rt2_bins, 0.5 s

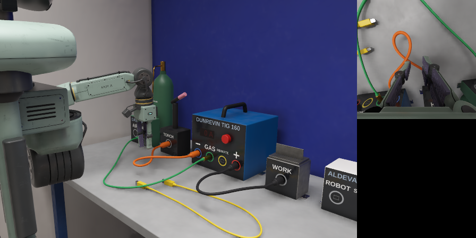R 655 208 99, 5 0 -100, 18 98 1, 28. Base. Camera -45 -698 450, 67 71 -22, 72 -69 0

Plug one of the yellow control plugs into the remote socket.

0 84 45 121 129 134 109 196 128 128 128
